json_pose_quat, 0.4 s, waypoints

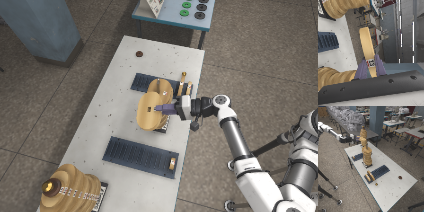R 773 20 412, 94 17 -28, 28 5 96, 21. Base. Camera 697 348 1057, 11 -47 -88, -97 -25 1
{"arm": {"position": [0.773, 0.020, 0.412], "rotation": [0.385, 0.513, 0.614, 0.459], "gripper": 0.021}, "base": [0.000, 0.000, 0.000]}

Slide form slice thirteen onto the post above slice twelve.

{"arm": {"position": [0.777, -0.046, 0.454], "rotation": [0.456, 0.475, 0.546, 0.518], "gripper": 0.000}}
